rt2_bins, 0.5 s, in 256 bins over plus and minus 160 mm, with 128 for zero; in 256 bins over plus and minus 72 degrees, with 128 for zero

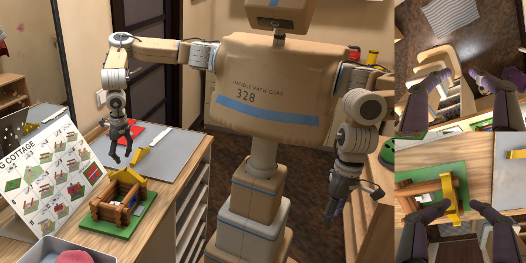R 312 -446 174, -3 0 -100, -100 1 3, 30, tips 0 -24 146, 0 23 146. L 372 289 267, 0 0 -100, 97 -25 0, 29, tips 0 23 146, 0 -22 147. Base. Camera 1085 265 841, -78 -40 -48, -47 88 3

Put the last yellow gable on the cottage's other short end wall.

0 68 70 105 128 126 68 195 128 128 128 128 128 128 128 127 128 128 128 128 197 128 128 128 128 128 128 128 128 128
